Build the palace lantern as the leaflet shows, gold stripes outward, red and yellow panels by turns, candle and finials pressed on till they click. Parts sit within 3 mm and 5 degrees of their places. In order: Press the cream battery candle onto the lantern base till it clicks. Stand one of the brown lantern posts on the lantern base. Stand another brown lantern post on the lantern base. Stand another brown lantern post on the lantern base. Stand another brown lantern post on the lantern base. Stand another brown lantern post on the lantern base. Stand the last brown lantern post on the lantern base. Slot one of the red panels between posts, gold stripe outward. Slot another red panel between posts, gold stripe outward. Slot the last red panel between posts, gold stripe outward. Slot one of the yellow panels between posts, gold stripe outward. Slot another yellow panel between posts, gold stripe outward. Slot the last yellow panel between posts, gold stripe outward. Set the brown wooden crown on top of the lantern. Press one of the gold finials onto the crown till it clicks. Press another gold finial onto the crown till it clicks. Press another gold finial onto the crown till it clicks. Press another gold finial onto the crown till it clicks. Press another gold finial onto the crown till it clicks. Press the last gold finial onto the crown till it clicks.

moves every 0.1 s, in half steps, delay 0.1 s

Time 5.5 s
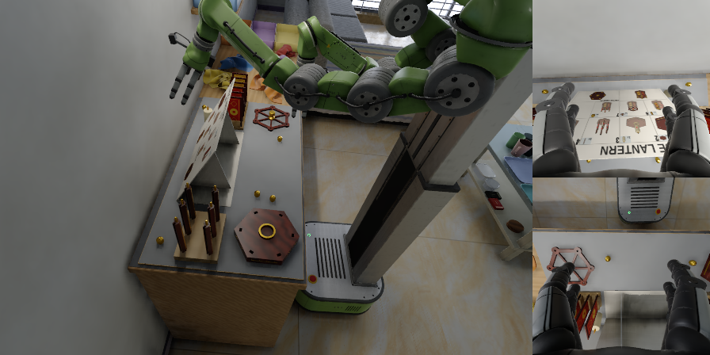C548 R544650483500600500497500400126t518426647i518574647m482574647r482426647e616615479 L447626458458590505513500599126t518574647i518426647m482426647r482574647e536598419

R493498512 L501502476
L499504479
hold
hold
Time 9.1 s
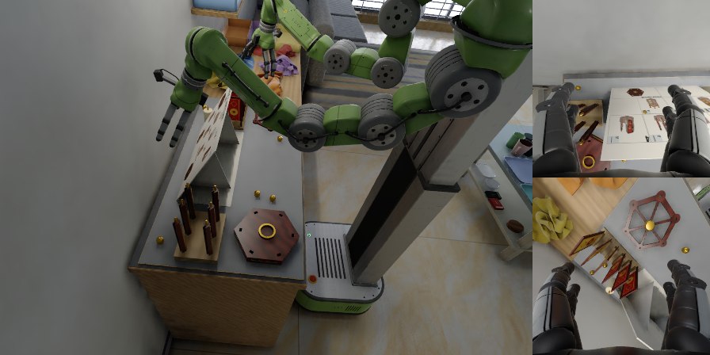C548 R504644538484598506568516429126t518426647i518574647m482574647r482426647e576611497 L447631414458590504512501599126t518574647i518426647m482426647r482574647e538613396

R495496496500496500500t500505500i500495500m500495500r500505500 L506500492
R481494495497492500500t500511500i500489500m500489500r500511500 L512502479
R462492490495484503500t500511500i500489500m500489500r500511500 L520506465
R447490486492476504500t500509499i500489499m500489499r500511499 L527510450
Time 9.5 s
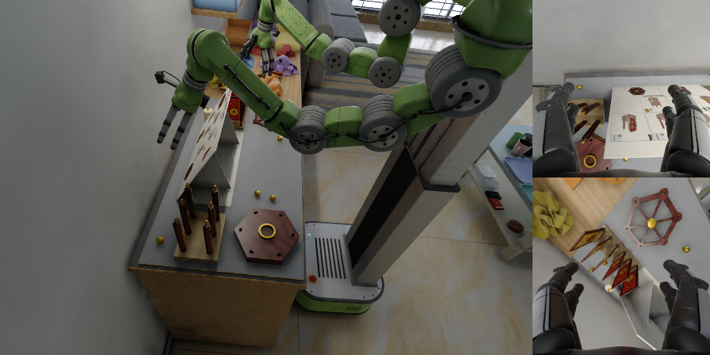C548 R501643538483598504571515431115t518434647i518566647m482566647r482434647e574610498 L449631412457590504512501599126t518574647i518426647m482426647r482574647e539614395

R440488483492472504500t500507500i500489500m500489500r500511500 L530510442501500498500
R437488483491472505500t500506500i500489500m500489500r500511500 L532510441
R436490485489472507500t500506500i500488500m500488500r500512500 L529508441
R436490487489472507500t500506500i500489500m500489500r500511500 L527506440
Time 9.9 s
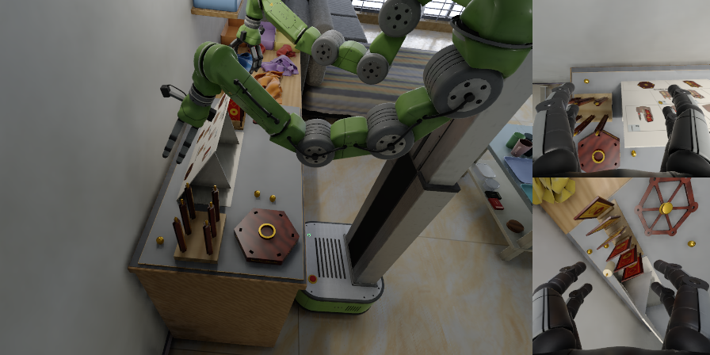C548 R487642534481598494583512446093t518443647i518552647m482552647r482448647e565606502 L454634400458590505512500599126t518574647i518426647m482426647r482574647e543620389

R436488487492472507500t500507500i500489500m500489500r500511500 L527506440
R436488485492472507500t500508500i500495500m500495500r500505500 L527506440
R436490485491470508500t500509500i500495500m500495500r500505500 L527508440
R437490483489470507500t500509500 L530510442
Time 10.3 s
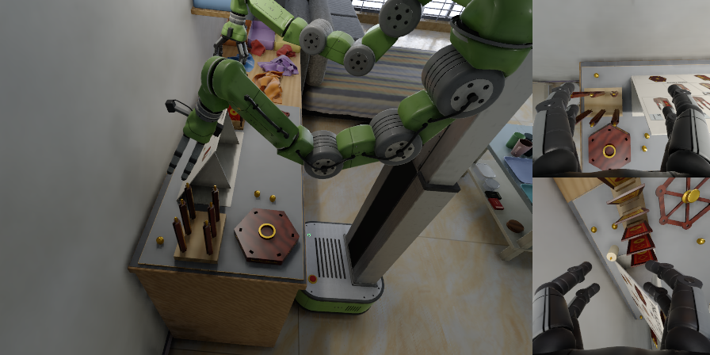C548 R473640531481597483592512464073t518453647i518542647m482542647r482458647e553599507 L460635388458590505512500599126t518574647i518426647m482426647r482574647e548624383

R437490483489472507500t500501500i500493499m500493499r500507499 L533510442
R436490485491472508500t500513498i500476495m500476495r500524495 L534508441
R444492486492476507500t500501500i500499500m500499500r500501500e445454518 L530508447e510504485
R457492489493482505500t500502500i500506501m500506501r500494501 L524506457
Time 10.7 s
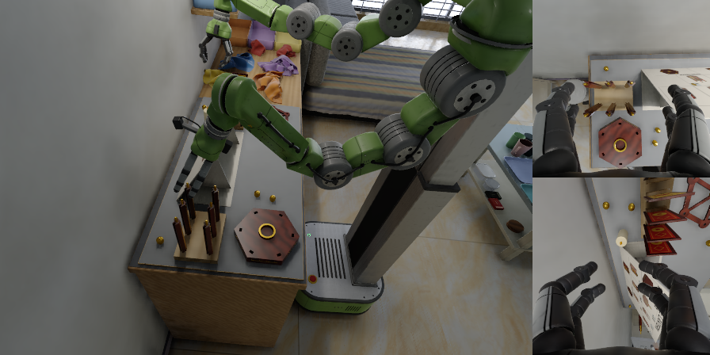C548 R459638528483594471598513483049t518463646i518528645m482528645r482472645e541589511 L466637376458590505512500599126t518574647i518426647m482426647r482574647e553627378

R475494493496488505500 L515504471
hold
hold
R504498498
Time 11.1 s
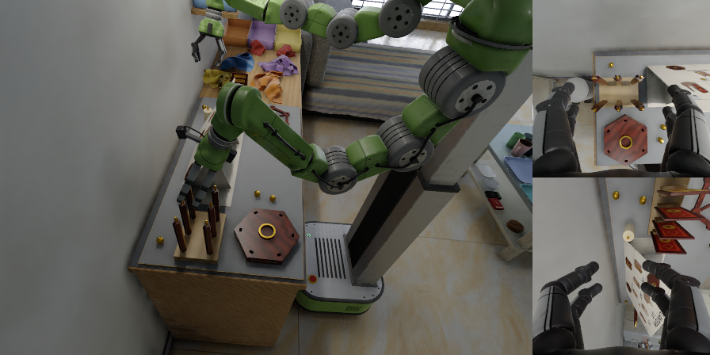C548 R454638527483593468599514490061t518461646i518538647m482538647r482462647e535582513 L469639371458591505512500599126t518574647i518426647m482426647r482574647e556628375

L503498500
hold
hold
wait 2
L502498484503492500500
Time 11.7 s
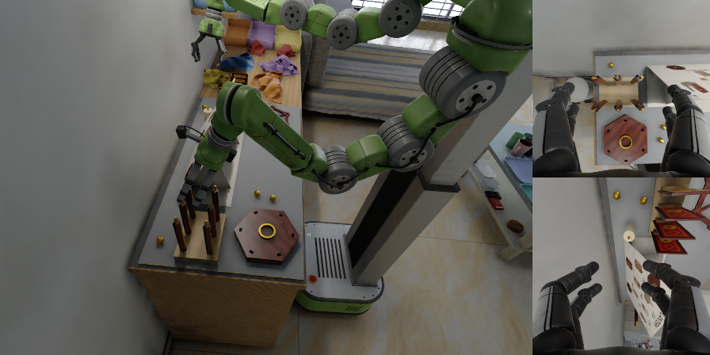C548 R453638527483593468598515490061t518461646i518538647m482538647r482462647e535582513 L469638371458591505512500599126t518574647i518426647m482426647r482574647e556628375

R502498497e494502501 L505494465504486498500
R501498496e493504499 L508490448508478496500
R499496494503500500500e492502497 L509486438509472495500
R499496494e492500497 L511486432509470495500
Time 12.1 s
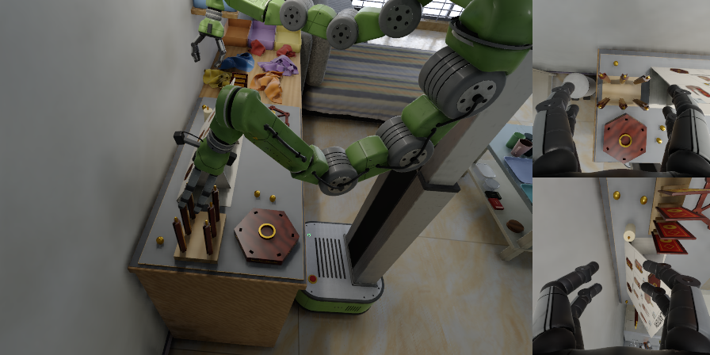C548 R453638527483593468598515490061t518461646i518538647m482538647r482462647e535583513 L469638365459591504502497600126t518574647i518426647m482426647r482574647e555628372

R499496494e492502497 L512488430508470493500e496476473
R501498496503500500500 L511490432508468493500
R501498496 L509488433508468496500
L512488433509470495500
